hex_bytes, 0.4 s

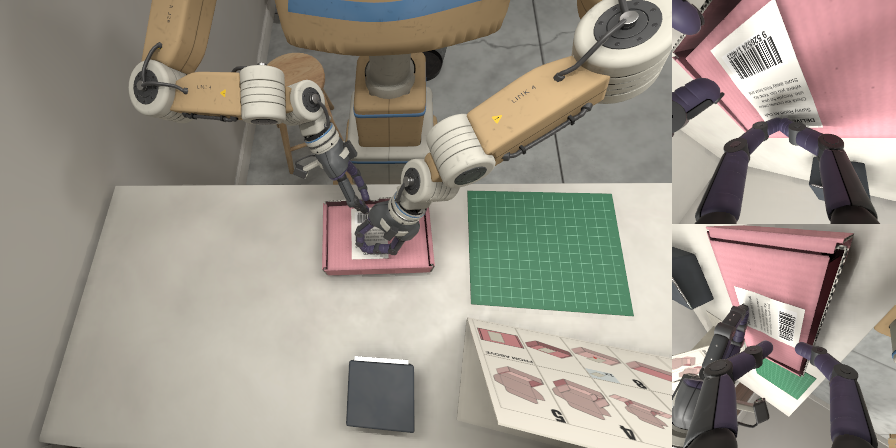R -40 662 288, 40 80 -45, 1 49 87, 25, tips 0 -21 146, 0 21 147. L -33 692 194, -44 88 -19, 85 34 -40, 0, tips 0 1 144, 0 -8 147. Base. Camera 1573, -14 93 34, 99 15 0

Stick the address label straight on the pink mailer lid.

8267EE7FA800800800CCD800800800800800800800800800800800800FFF800800800800800800800800800
